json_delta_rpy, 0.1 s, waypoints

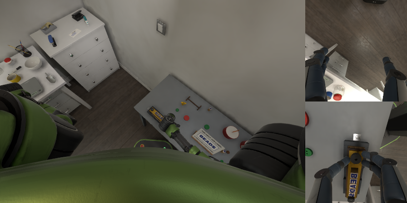R 315 -99 68, -2 0 -100, -88 47 1, 26, tips 0 -23 145, 12 21 146, -12 20 145. L 251 741 262, 0 0 -100, -100 0 0, 126, tips 0 75 145, 12 -74 147, -12 -74 147. Base. Camera 90 7 1029, 39 3 -92, 8 -100 0

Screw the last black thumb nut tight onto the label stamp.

{"right": {"position": {"x": -0.1, "y": -1.3, "z": 0.6}, "rotation": {"roll": 0.3, "pitch": -0.4, "yaw": 37.7}, "grip": 0.15, "thumb": {"thumb_x": 0.0, "thumb_y": 2.0, "thumb_z": 0.1}, "index": {"index_x": 0.0, "index_y": -4.0, "index_z": 0.0}, "middle": {"middle_x": 0.0, "middle_y": -3.8, "middle_z": 1.5}}, "left": {"position": {"x": 0.3, "y": -0.3, "z": 0.3}, "rotation": {"roll": 0.1, "pitch": -0.1, "yaw": 0.0}}, "base": {"forward": 0.0, "left": -0.2, "turn_left": 0.0}}
